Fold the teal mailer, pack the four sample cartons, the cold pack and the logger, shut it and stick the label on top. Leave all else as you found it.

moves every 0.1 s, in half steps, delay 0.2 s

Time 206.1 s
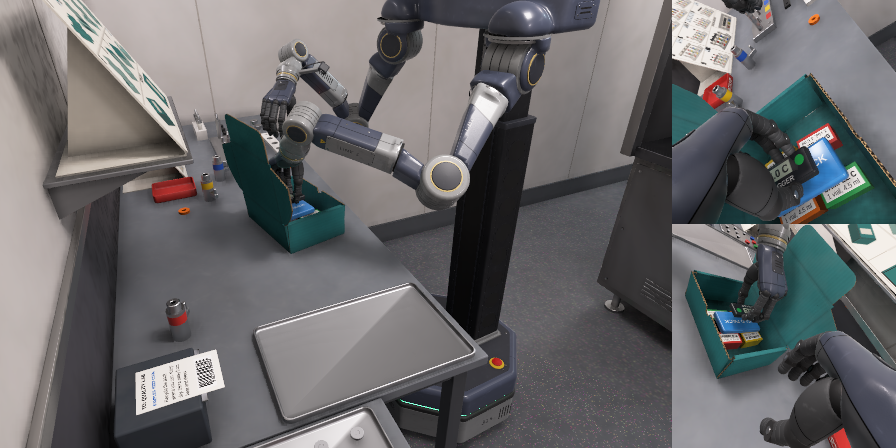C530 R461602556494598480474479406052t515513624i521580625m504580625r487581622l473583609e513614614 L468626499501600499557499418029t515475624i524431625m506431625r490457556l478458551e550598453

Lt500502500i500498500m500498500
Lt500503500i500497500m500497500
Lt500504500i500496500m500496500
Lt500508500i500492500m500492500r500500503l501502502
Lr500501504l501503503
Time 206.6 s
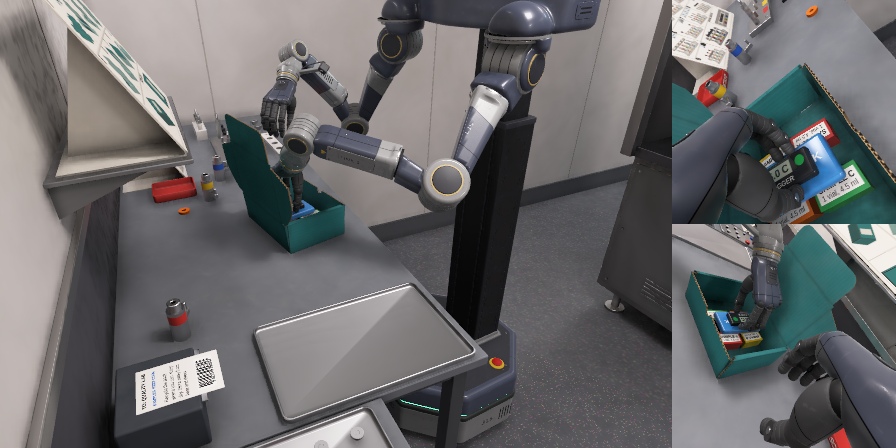C530 R461602556494598480474479406052t515513624i521580625m504580625r487581622l473583609e513614614 L468629499500600499557499418035t515478624i524429625m506428625r490457556l478458551e551599453

Lr500502507l500501504
L504500500r500501504l500501503
L505500498r500500504
Lr500500502l500500502
L503498499r500500502l500500502
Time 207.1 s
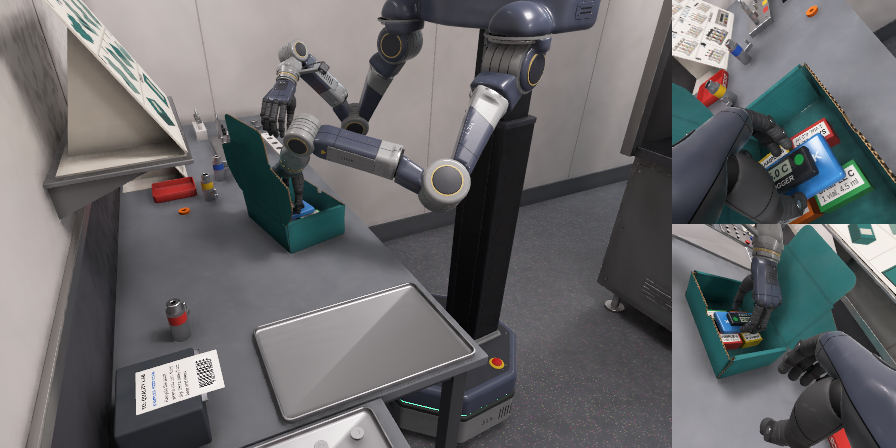C530 R461602556494598480474479406052t515513624i521580625m504580625r487581622l473583609e513614614 L468629499500600500557500418049t515485624i524421625m506421625r490459562l478461555e551599453

Lr500500502
Lr500500502l501500502
L508480497502498501500
L515446492504496502500r500501501l501500502
L527428482504492504500e512488475
L539432470506488505500l500500501
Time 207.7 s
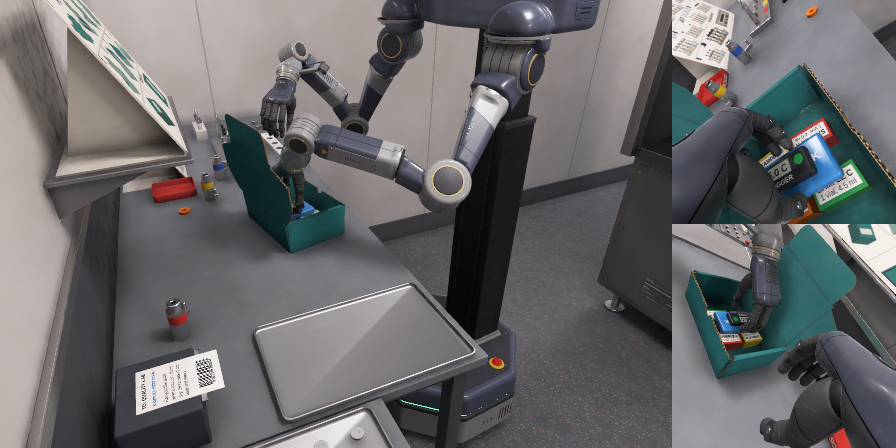C530 R461602556494598480474479406052t515513624i521580625m504580625r487581622l473583609e513614614 L469626498500600500558500418050t515486624i524421625m506421625r490459566l479461558e552599452

L549448455506484505500
L552466441506482505500
L552480432508484506500t500501500i500499500m500499500
L553488426508484506500
L552492423508482506500
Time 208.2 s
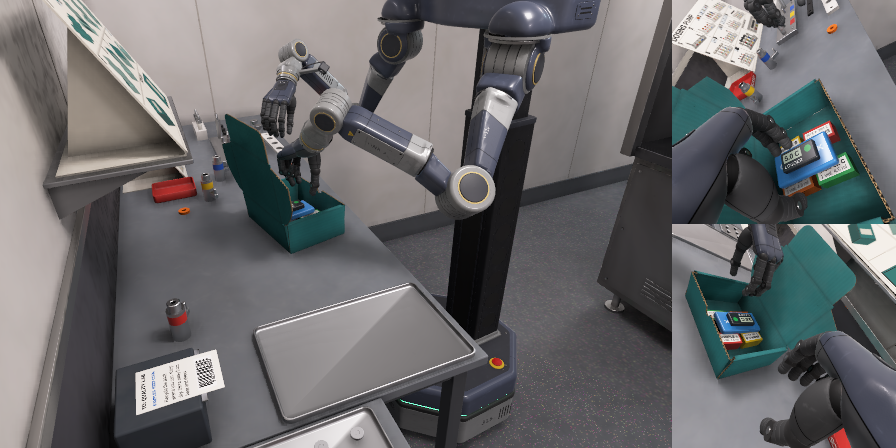C530 R461601556494598480474479406052t515513624i521580625m504580625r487581622l473583609e512614614 L481612486493600506568509427050t515486624i524421625m506421625r490460566l479461560e565603446

L552492423508482506500i500499500e566522502
L540494442504488504500
L520498474
L504500496
L499500502500500500500
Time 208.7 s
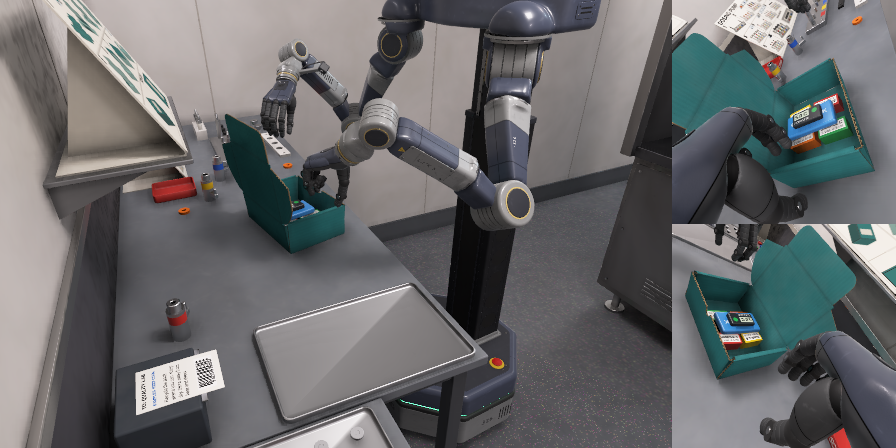C530 R461601556494598480474479406052t515513624i521580625m504580625r487581622l473583609e513614614 L492610468486598511577518438052t515486624i524420625m506420625r490460566l479461560e580608447

hold
hold
Lt500501500i500499500
Lt500506501i499492501m500495500r500501505l500501501
Lt500515501i498483501m499487501r499499524l501503513
Lt500521500i497481500m498479501r496474550l499491538
